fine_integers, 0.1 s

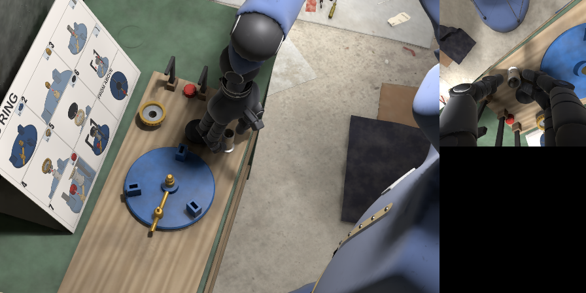R 506 -25 67, 0 0 -100, 32 95 0, 35, tips 0 -30 177, 15 28 178, -15 28 178. Camera 103 640 1428, 26 -40 -88, -78 -63 6
50582,-2490,6686,5145,30980,22,3523,0,-2962,17655,1517,2783,17768,-1517,2840,17791

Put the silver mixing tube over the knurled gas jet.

50589,-2518,6486,5133,30958,33,3542,0,-2959,17661,1517,2839,17760,-1517,2884,17796
